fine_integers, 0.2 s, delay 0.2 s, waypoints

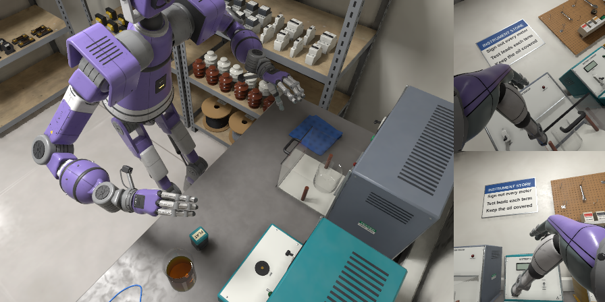R 440 -292 1084, 69 65 -31, 57 -22 79, 96, tips 15 -12 123, 21 106 124, 4 106 125, -13 107 122. L 445 199 1059, 79 -25 -56, -50 26 -82, 96, tips 15 12 123, 21 -106 124, 4 -106 125, -13 -107 122. Camera 781 -561 1845, -38 48 -79, 79 62 0
43966,-29220,108391,15746,18671,17547,9600,1500,-1202,12307,2108,10569,12422,398,10625,12529,-1252,10676,12160,44522,19888,105944,-12975,19609,-9653,9600,1502,1203,12307,2107,-10571,12421,398,-10625,12528,-1253,-10687,12156

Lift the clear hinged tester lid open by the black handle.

41399,-32401,106866,19255,16803,19040,9600,1493,-1193,12310,2112,10562,12425,393,10617,12531,-1256,10666,12164,44509,19979,105911,-12984,19603,-9644,9600,1500,1197,12309,2112,-10564,12424,397,-10617,12530,-1257,-10691,12154
